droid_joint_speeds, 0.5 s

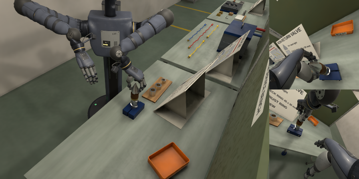R joints -40 139 53 124 94 -42 45, 461 -94 213, 0 0 -100, 81 58 0, 96, tips 15 -12 123, 21 106 124, 4 106 125, -13 107 122, -28 104 102. L joints 127 15 -127 96 101 -93 140, 533 153 179, 0 0 -100, -27 -96 0, 33, tips 13 -21 124, 25 -68 126, 6 -69 125, -10 -43 56, -22 -42 51. Torso joints 655. Base. Camera 1279 80 838, -75 7 -66, 5 100 5

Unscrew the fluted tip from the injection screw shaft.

[0.00, 0.01, 0.00, -0.01, 0.01, 0.00, -0.01, 0.00, 0.000, 0.000, 0.000, 0.000, 0.000, 0.000, 0.000, 0.000, 0.000, 0.000, 0.000, 0.000, 0.000, 0.000, 0.000, 0.13, 0.40, 0.01, 0.55, -0.64, 0.60, -0.93, 0.48, 0.001, 0.015, 0.000, -0.001, -0.022, 0.000, 0.000, -0.022, 0.001, 0.000, 0.003, 0.012, 0.000, 0.003, 0.010, -0.002, 0.000, 0.000, 0.000]
